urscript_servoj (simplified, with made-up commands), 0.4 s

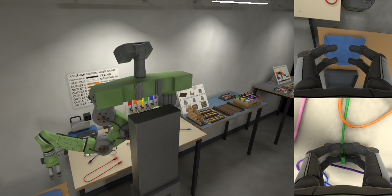R joints 25 8 16 72 141 118 99, 472 -378 -2, 0 0 -100, 96 30 0, 0, tips 18 -9 131, 18 6 131, -18 13 130, -18 -13 130. L joints 71 -48 94 66 60 -148 -7, 183 500 193, 0 0 -100, -100 -7 0, 26, tips 18 21 131, 18 -21 131, -18 -21 130, -18 21 131. Torso joints 835. Base. Camera -754 381 982, 81 -43 -39, -48 -88 -3
right: servoj([0.4318, 0.1349, 0.2802, 1.2541, 2.4525, 2.0509, 1.7197])
right: rq_move(255)
right: set_thumb([0.018, -0.009, 0.131])
right: set_index([0.018, 0.006, 0.131])
right: set_middle([-0.018, 0.013, 0.130])
right: set_ring([-0.018, -0.013, 0.130])
left: servoj([1.2466, -0.8297, 1.6439, 1.1560, 1.0506, -2.5828, -0.1253])
left: rq_move(203)
left: set_thumb([0.018, 0.021, 0.131])
left: set_index([0.018, -0.021, 0.131])
left: set_middle([-0.018, -0.021, 0.130])
left: set_ring([-0.018, 0.021, 0.131])
set_torso([0.835])
set_base([0.000, 0.000, 0.0000])

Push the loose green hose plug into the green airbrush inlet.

right: servoj([0.4010, 0.0843, 0.3055, 1.3070, 2.4287, 2.0912, 1.7273])
right: set_thumb([0.018, 0.005, 0.120])
right: set_index([0.018, -0.016, 0.113])
right: set_middle([-0.018, -0.009, 0.116])
right: set_ring([-0.018, 0.010, 0.115])
left: servoj([1.2479, -0.8301, 1.6443, 1.1561, 1.0513, -2.5833, -0.1260])
left: set_thumb([0.018, 0.022, 0.131])
left: set_ring([-0.018, 0.021, 0.130])
set_base([0.000, 0.000, 0.0001])
